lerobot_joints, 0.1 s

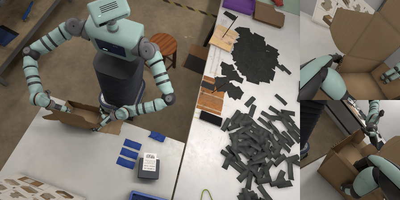R joints 69 57 -62 84 -89 73 93, 535 -166 791, 0 1 -100, -9 100 1, 18, tips 13 26 103, 17 56 104, 3 57 104. L joints 59 56 -71 105 14 -10 146, 518 30 815, -10 -95 -30, -97 3 22, 81, tips 14 32 89, 18 -111 89, 3 -111 90. Torso joints 175. Base. Camera 819 379 1992, -42 -4 -91, -30 95 10
{"right_j1.pos": 68.6, "right_j2.pos": 56.6, "right_j3.pos": -61.7, "right_j4.pos": 83.7, "right_j5.pos": -89.2, "right_j6.pos": 73.4, "right_j7.pos": 93.5, "right_grip.pos": 23, "right_thumb_x.pos": 12.6, "right_thumb_y.pos": 25.7, "right_thumb_z.pos": 103.4, "right_index_x.pos": 17.3, "right_index_y.pos": 56.1, "right_index_z.pos": 104.4, "right_middle_x.pos": 2.9, "right_middle_y.pos": 57.0, "right_middle_z.pos": 104.5, "left_j1.pos": 58.8, "left_j2.pos": 56.0, "left_j3.pos": -71.5, "left_j4.pos": 105.1, "left_j5.pos": 14.5, "left_j6.pos": -9.7, "left_j7.pos": 146.0, "left_grip.pos": 100, "left_thumb_x.pos": 14.2, "left_thumb_y.pos": 31.5, "left_thumb_z.pos": 88.7, "left_index_x.pos": 17.6, "left_index_y.pos": -110.6, "left_index_z.pos": 89.4, "left_middle_x.pos": 3.2, "left_middle_y.pos": -111.4, "left_middle_z.pos": 90.5, "t1.pos": 175.3, "forward.pos": 0.0, "left.pos": 0.0, "turn_left.pos": 0.0}

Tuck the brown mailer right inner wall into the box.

{"right_j1.pos": 68.6, "right_j2.pos": 56.5, "right_j3.pos": -61.9, "right_j4.pos": 83.3, "right_j5.pos": -89.3, "right_j6.pos": 73.5, "right_j7.pos": 93.3, "right_grip.pos": 4, "right_thumb_x.pos": 13.3, "right_thumb_y.pos": 50.7, "right_thumb_z.pos": 92.4, "right_index_x.pos": 16.7, "right_index_y.pos": 37.1, "right_index_z.pos": 97.0, "right_middle_x.pos": 3.5, "right_middle_y.pos": 44.8, "right_middle_z.pos": 99.8, "left_j1.pos": 58.6, "left_j2.pos": 55.7, "left_j3.pos": -71.2, "left_j4.pos": 105.0, "left_j5.pos": 14.3, "left_j6.pos": -9.8, "left_j7.pos": 145.9, "left_grip.pos": 100, "left_thumb_x.pos": 11.9, "left_thumb_y.pos": 31.6, "left_thumb_z.pos": 88.4, "left_index_x.pos": 17.2, "left_index_y.pos": -110.2, "left_index_z.pos": 89.7, "left_middle_x.pos": 3.3, "left_middle_y.pos": -110.5, "left_middle_z.pos": 90.9, "t1.pos": 175.0, "forward.pos": -0.1, "left.pos": -0.1, "turn_left.pos": 0.0}
